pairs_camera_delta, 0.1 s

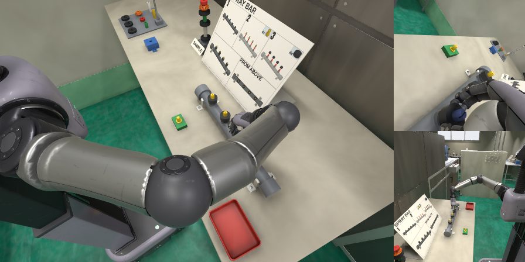R 133 15 635, 9 56 82, -61 -62 50, 26, tips 14 21 104, 21 59 105, 4 60 105, -8 34 50. Base. Camera 629, -8 -55 -83

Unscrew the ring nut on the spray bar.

position x=+0 y=+0 z=+1 rotation rx=-3.1 ry=-20.9 rz=-30.4 grip=-15 thumb thumb_x=+3 thumb_y=+36 thumb_z=-17 index index_x=-4 index_y=-21 index_z=-7 middle middle_x=+0 middle_y=-20 middle_z=-8 ring ring_x=+0 ring_y=+1 ring_z=-1 | base forward=+0 left=+0 turn_left=+0.0
